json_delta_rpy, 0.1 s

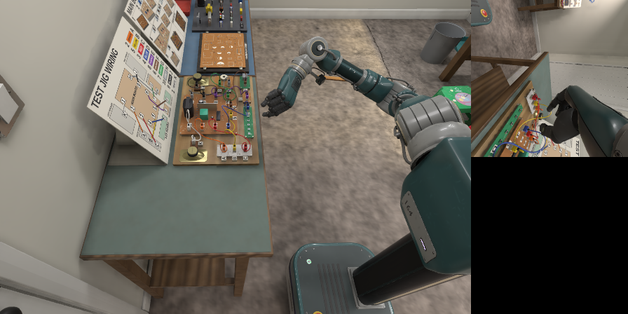R 365 -417 906, 77 2 -64, -1 100 1, 15, tips 15 26 124, 15 68 125, 7 44 74, -10 40 66, -21 39 59. Base. Camera 484 217 1550, -3 -57 -82, -100 2 1

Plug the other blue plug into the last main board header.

{"arm": {"position": {"x": -1.4, "y": -0.1, "z": 1.9}, "grip": 0.23}}
